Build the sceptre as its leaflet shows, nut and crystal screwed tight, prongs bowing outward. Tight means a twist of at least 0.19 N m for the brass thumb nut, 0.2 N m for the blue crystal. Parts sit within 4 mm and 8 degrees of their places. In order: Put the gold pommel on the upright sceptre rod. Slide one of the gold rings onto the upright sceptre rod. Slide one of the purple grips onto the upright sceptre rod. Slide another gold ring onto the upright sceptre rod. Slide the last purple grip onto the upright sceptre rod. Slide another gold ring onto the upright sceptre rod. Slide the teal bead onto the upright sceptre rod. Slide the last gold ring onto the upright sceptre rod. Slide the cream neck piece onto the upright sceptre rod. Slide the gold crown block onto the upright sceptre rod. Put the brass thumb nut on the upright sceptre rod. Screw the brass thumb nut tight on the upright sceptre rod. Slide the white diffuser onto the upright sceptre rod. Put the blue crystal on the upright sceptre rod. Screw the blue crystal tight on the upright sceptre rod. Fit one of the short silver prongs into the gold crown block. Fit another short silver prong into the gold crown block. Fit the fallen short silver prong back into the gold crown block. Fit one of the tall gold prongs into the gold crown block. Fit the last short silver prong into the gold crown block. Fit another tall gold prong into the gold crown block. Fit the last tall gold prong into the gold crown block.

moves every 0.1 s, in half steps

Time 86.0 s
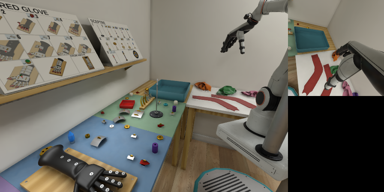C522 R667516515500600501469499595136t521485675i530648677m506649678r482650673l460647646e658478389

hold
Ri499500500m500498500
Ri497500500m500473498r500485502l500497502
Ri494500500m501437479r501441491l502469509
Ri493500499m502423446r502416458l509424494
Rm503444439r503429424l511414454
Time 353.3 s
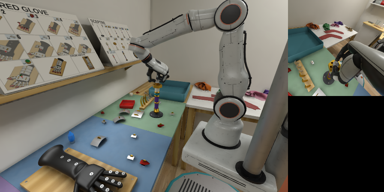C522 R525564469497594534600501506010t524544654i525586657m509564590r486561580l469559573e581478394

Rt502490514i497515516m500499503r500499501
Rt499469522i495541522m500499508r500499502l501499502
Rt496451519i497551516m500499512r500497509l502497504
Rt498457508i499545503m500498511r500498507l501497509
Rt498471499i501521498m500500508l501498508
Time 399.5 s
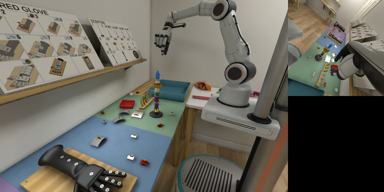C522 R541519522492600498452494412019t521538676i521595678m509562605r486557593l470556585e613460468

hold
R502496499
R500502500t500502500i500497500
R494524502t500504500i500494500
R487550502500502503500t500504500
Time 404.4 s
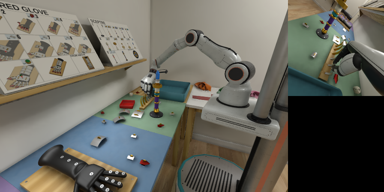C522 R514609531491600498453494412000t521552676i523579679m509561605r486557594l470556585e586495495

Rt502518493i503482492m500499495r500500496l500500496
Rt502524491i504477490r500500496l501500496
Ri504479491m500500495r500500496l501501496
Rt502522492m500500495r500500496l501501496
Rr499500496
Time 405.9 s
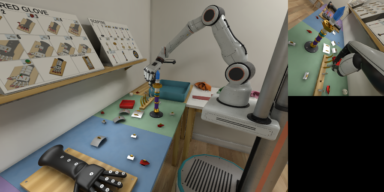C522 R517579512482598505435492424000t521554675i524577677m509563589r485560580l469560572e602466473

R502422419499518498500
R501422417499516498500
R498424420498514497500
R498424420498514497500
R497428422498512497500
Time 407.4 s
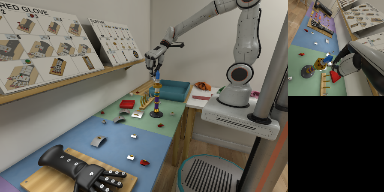C522 R518550478487599506421493439000t522554675i524577677m509564589r486561579l469560572e626451441

hold
R503498500
hold
R503500500
R503500500
hold
R504498495
R506500491
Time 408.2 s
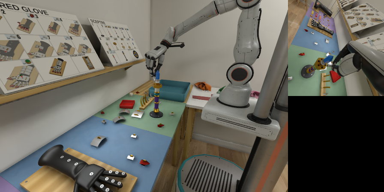C522 R518551477487599506421493439000t522554675i524577677m509564589r486561579l469560572e627451440

R507502490
R507502492
R505504494
R504506495
R503508498t505522492
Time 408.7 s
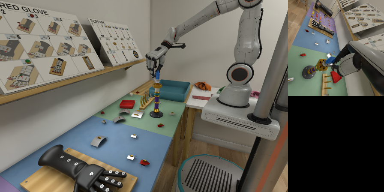C522 R519552475487599506421493439000t522554675i524577677m509564589r486561579l469560572e628451439

R503508500
R503510500
R502510499
R500508500
R501508502
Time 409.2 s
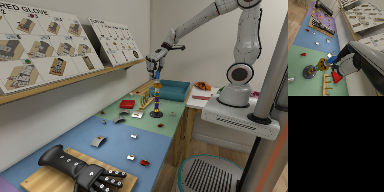C522 R519555475487599506421493439000t522554675i524577677m509564589r485561579l469560572e627451440

R503508500500502500500
R502508499
R502504499500500500500
R503502500
R503498500
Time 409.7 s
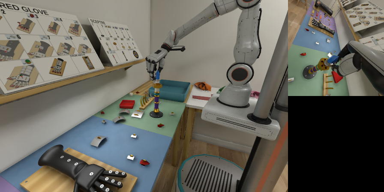C522 R519556475487599506420493440000t522554675i524577677m509564589r485561579l469560572e626451440

hold
hold
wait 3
Rt502512496i501488496
Rt500501500i500499500
Rt500499500i500501500
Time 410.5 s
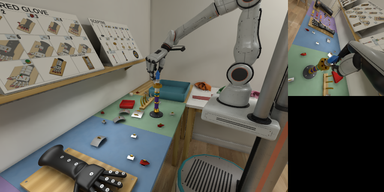C522 R519556475487599506420494440000t522554676i523578678m509563589r485561579l469560572e627451440

Rt500498500i500501500
Ri500501499
hold
R499492508t501500500
R494472522498498501500
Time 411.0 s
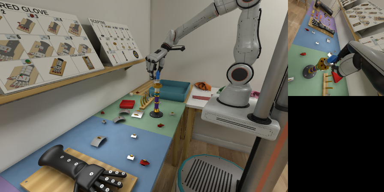C522 R519555476487599506421493440000t522552676i524580677m509563589r485561579l469560572e626451441

R493476545497496502500
R500510570497494502500
R504544586494492502500
R510562587492490503500
R512566583492490503500
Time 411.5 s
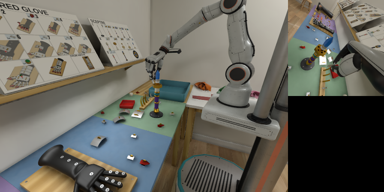C522 R519562496484599500426488434000t522551676i524580677m509564589r485561579l469560572e616455453

R512570580494488502500
R513568578496488501500
R513570578496490501500
R510568577496488501500
R507568577496486498500
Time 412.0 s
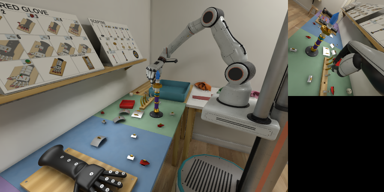C522 R521581517483598492434483427000t522551676i524580677m509564589r485561579l469560572e603468477

R503568578498486494500
R498566578498484491500
R489558573502480489500
R482546563505478484500
R477536550510478483500
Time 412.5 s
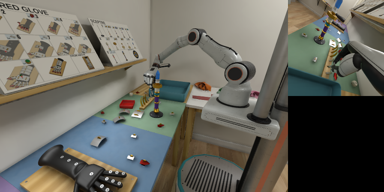C522 R520597537496599489447489416000t522551676i524580677m509564589r485561579l469560572e591493497

R481534532508484487500
R488528514507492492500
R495514504505496496500
hold
R500498500
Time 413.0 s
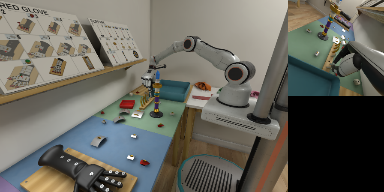C522 R518602540502600492452494412000t522551676i523580677m509564589r485561579l469560572e585504500

hold
hold
Rt500501499
hold
Ri501499500
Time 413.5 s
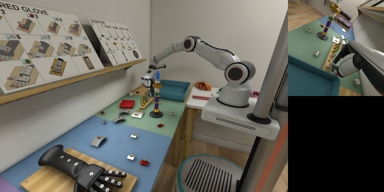C522 R517602541502600492452494412000t523552675i523580677m509564589r485561579l469560572e585504500

R500498497
Rt499499500i499500500m499498516r500496514l501496512
Rt499503500i499497499m499498512r500496510l501496509
Rm500500504r500499504l501499503
Rm500500495r500501496
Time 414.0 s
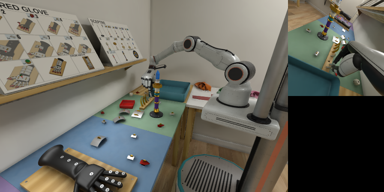C522 R517602540502600493452494412000t522552676i523580677m509562599r486558587l470557579e585504500

R502506499
R503516500t500501500i500499500m500501496r500501497l500501497
R503524500t501500500m500501499r500501499l500500499
R503526500t500499500i500500501m500500501r500500501l501500501
R503524498501500502500m500499504r500499503l501499503
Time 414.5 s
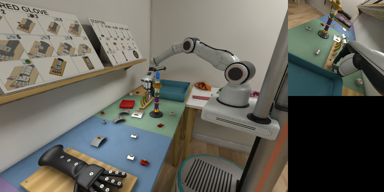C522 R517607541502600492452494412000t522551676i523581678m509562595r486559585l469557577e585506501

R503522498m500500504r500499504l501499503
R502514499i500502500m500500504r500499503l500499503
Rt500498501m500500504r500500503l500499503
Rr500500503
Rt499497501i499502500m500500503r500500503l500500503
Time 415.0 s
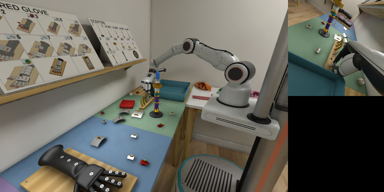C522 R517610540502600493452494412000t522551676i523582678m509562602r486558591l469556582e584507501

Rm500500503r500500503
Rt500501500i500498500m500500503r500499503l501500502
Rt500504500i501495500
Rt500505500
Rt500504500i501494500
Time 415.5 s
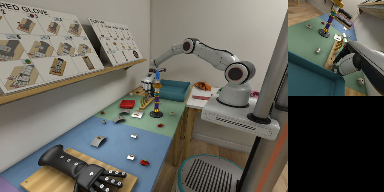C522 R517610541501600493452494412000t521553677i523580679m509562605r486557594l470556584e585507501

Rt500503499i500496499
Rt501512496i502486495m500500497r500501497l500500498
Rt502521492i503479491m500499495r500500496l500500496
Rt503524491i505477490r500500496l501500496
Rt503525491i505476490m500500495r500500496l501501496
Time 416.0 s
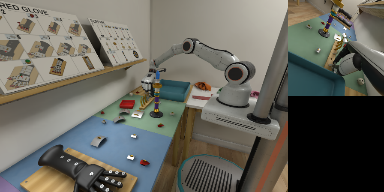C522 R517610540501600493452494412000t522555676i526578678m509561600r486557590l470556580e584507501

Ri504476490m500500495r500500496l501501496
Rt501523491r500500496
Ri499475489m500500496r500501496l500501497
Rt502523491m500500496r500501496l500501497
R502494499
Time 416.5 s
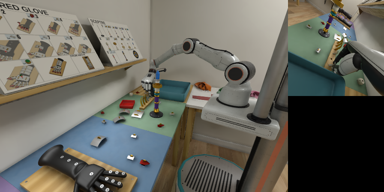C522 R517610540501600493452494412000t521555676i523578678m509562594r486558583l470558575e585507501

R500470497500504500500m500501496r499501497l500501497
R501444494500510500500
R504434485503526500500
R507440472504542499500m500502498r500502498l500501499
R508446464506554498500
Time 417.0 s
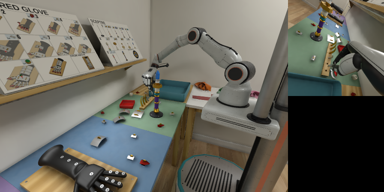C522 R518596537501600495432497426000t521555676i523578678m509564590r486559580l469559572e590491495

R509458461506562498500
R506466461506566498500t504524491i504476490r499502499
R503466460505568496500
R499466461504566495500
R494468462504566495500
